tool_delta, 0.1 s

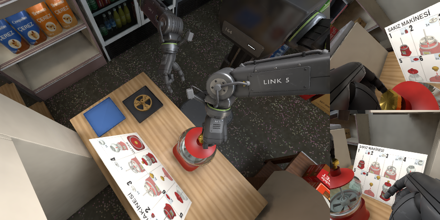R 41 504 326, 47 77 -43, -67 0 -74, 37, tips 12 5 104, 12 74 106, 6 36 62, -9 34 55, -18 32 50. L 124 500 116, 1 100 0, 7 0 100, 17, tips 12 -18 104, 12 -59 105, 6 -36 56, -8 -34 51, -18 -33 46. Base. Camera 1667, -1 92 40, 100 1 0

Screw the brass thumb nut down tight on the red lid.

R501500501500500500499t500500500i500500500m500500500r500500500l500500499 L500500501500500568485t501481495i502517495m500500497r500500498l500500498 B500500500
